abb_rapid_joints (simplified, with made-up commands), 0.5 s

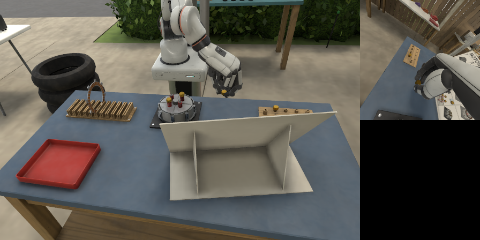R joints -19 11 107 26 60 -100, 517 294 128, -2 -1 -100, 17 98 -2, 11, tips 22 51 176, 33 84 177, 9 83 178, -14 61 80, -31 59 72. Torso joints 475. Base. Camera 1304 316 636, -75 -19 -64, -19 98 -7
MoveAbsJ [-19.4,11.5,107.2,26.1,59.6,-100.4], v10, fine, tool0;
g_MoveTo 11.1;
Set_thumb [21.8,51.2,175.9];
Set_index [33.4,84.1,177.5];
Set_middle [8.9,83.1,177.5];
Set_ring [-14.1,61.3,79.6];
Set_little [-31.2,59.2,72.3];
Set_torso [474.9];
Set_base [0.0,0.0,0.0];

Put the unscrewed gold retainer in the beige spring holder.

MoveAbsJ [-35.3,8.8,112.7,20.8,30.7,-50.7], v200, fine, tool0;
g_MoveTo 0.0;
Set_thumb [22.6,62.4,172.7];
Set_index [32.3,78.6,175.8];
Set_middle [8.6,77.6,175.8];
Set_ring [-14.3,61.6,79.3];
Set_little [-30.5,58.7,72.8];
